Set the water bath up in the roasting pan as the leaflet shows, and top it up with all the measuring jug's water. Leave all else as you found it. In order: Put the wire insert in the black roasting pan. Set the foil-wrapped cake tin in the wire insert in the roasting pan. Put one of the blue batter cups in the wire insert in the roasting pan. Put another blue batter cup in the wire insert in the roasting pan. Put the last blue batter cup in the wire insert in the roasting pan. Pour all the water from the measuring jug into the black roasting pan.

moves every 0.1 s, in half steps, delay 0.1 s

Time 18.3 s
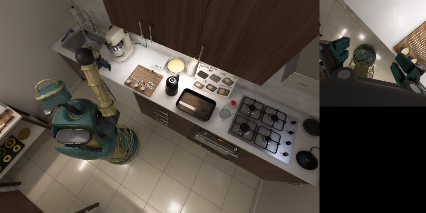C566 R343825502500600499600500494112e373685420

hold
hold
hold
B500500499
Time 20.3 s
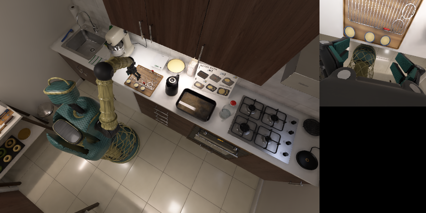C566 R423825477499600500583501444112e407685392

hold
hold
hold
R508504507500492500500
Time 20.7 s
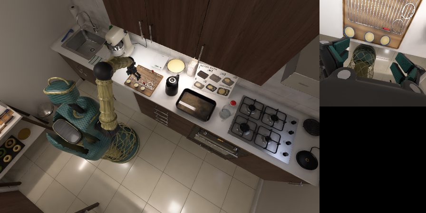C566 R422825477499600500583500444112e407685392

R515510518500484500494
R527518532500470500500
R538524544500458500492
R544526551500454500500
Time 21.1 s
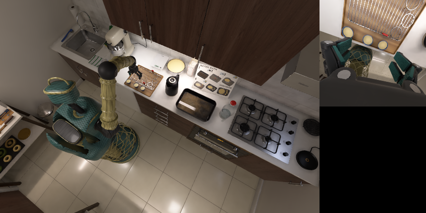C566 R428828484499600499593500464101e416690397

R546528551500452500495
R546528551501450498500
R546528551503450499494
R546528551502450501500
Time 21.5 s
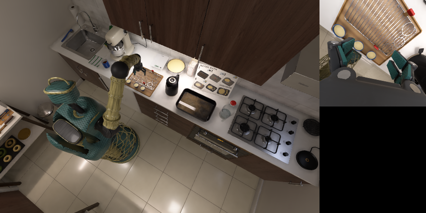C566 R437833494500600499600500496094e428698402

R548528552502452501495
R546528551501452498500
R543526553501450498495
R543526553503450499500
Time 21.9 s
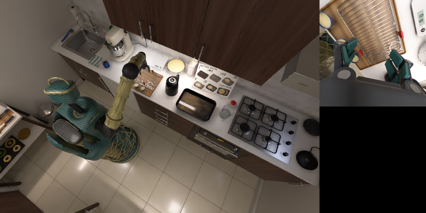C566 R449840507500600499593501538081e445713410

R545528553502452501495
R546528551502452501500
R545528553503450499495
R543526553503452499500
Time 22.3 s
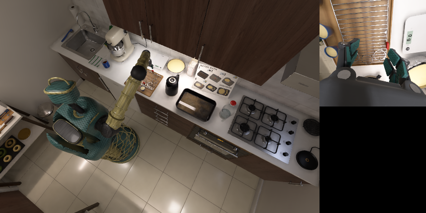C566 R458846517499600500576501566074e453724415

R539524547501456498500e534564524
R530520536501466498500
R518512523502478501500
R506504508
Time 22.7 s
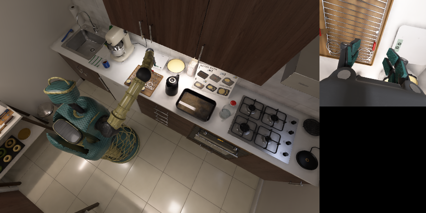C566 R466851526499600499552501586071e461738420

R501498503503498499503
R498500499501500498503
R498500499500500500503
R500500500500500500496
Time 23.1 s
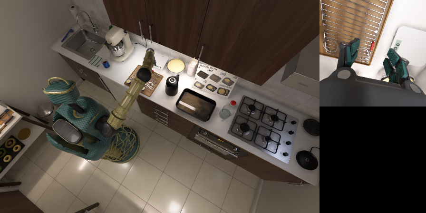C566 R466851527500600500551500586075e461739420

R500498500
hold
hold
hold
hold
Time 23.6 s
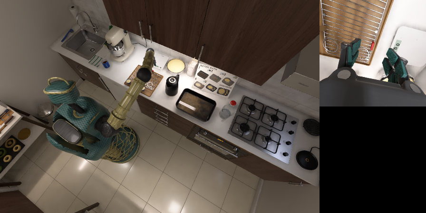C566 R466851527500600500551500586071e461738420

R498508499500500500492
R498520499500500500473
R498538499
R498548499500500500478
R498550499
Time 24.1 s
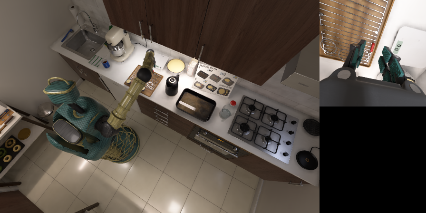C566 R466857526500600500551500586040e461742422

R501544498
R501540498
R500534500
R500524500
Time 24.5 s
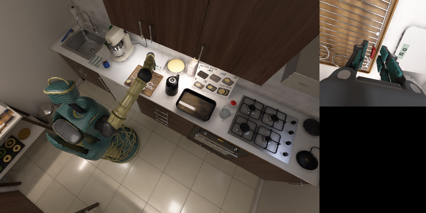C566 R466866526500600500551500586035e461746425

R498514499
R498506499
hold
R498500499500500500465
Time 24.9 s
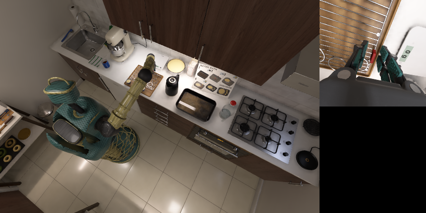C566 R466869526500600500551500586035e461747425

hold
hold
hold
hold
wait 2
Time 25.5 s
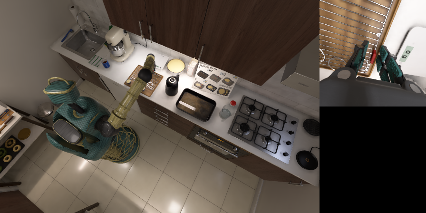C566 R466869526500600500551500586025e461747425

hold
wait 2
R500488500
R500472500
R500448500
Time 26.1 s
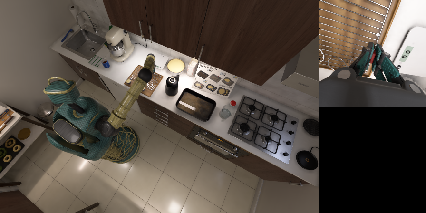C566 R466868526500600500551500586007e461746425

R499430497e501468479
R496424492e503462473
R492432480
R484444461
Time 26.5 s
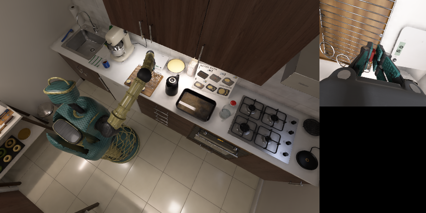C566 R466854525500600501551499586014e461737419

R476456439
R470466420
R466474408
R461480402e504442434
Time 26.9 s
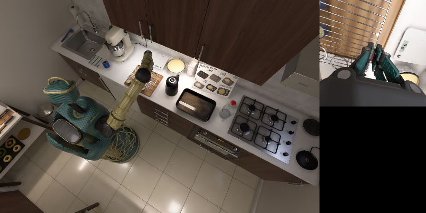C566 R460845511501600501551499586008e461723407

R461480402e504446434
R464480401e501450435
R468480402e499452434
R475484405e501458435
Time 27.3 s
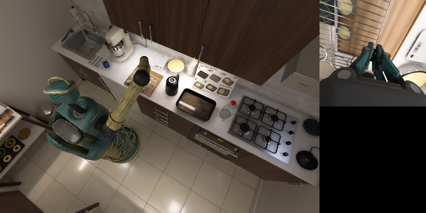C566 R452841490501600501551498586008e460710392

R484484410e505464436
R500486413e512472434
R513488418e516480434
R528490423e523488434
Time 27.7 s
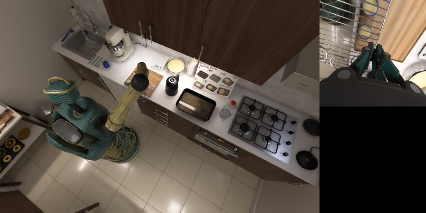C566 R449839470500600501550499586008e461703377

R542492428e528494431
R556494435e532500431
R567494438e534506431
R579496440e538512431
